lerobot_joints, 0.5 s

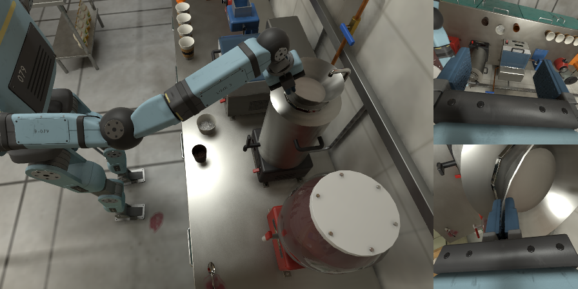R joints 88 10 -56 34 53 -81 104, 916 -235 531, 45 2 -89, 89 6 45, 4. L joints 152 8 -90 68 -32 116 -106, 354 -12 969, 0 0 -100, 0 100 0, 94. Torso joints 565. Camera 656 -683 1078, 5 47 -88, 99 -13 -2
{"right_j1.pos": 88.5, "right_j2.pos": 10.3, "right_j3.pos": -56.0, "right_j4.pos": 33.6, "right_j5.pos": 53.2, "right_j6.pos": -80.8, "right_j7.pos": 104.3, "right_grip.pos": 4, "left_j1.pos": 151.7, "left_j2.pos": 8.1, "left_j3.pos": -90.2, "left_j4.pos": 67.7, "left_j5.pos": -31.9, "left_j6.pos": 116.3, "left_j7.pos": -105.6, "left_grip.pos": 100, "t1.pos": 565.4}

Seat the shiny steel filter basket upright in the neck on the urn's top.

{"right_j1.pos": 86.6, "right_j2.pos": 11.8, "right_j3.pos": -58.2, "right_j4.pos": 36.0, "right_j5.pos": 54.1, "right_j6.pos": -76.9, "right_j7.pos": 105.9, "right_grip.pos": 0, "left_j1.pos": 151.8, "left_j2.pos": 8.0, "left_j3.pos": -90.2, "left_j4.pos": 67.5, "left_j5.pos": -31.9, "left_j6.pos": 116.3, "left_j7.pos": -105.7, "left_grip.pos": 100, "t1.pos": 564.9}
